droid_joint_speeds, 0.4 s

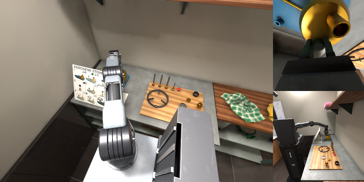R joints 67 77 37 0 66 -9, 313 -583 127, 0 0 -100, -84 -54 0, 33. Torso joints 594. Base. Head -75 52. Camera -41 94 835, 16 -59 -79, -97 -26 0

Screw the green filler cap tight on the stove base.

[0.00, -0.03, 0.06, 0.00, -0.02, 0.62, 0.69, 0.000, 0.000, 0.000, 0.000, 0.00, 0.00]
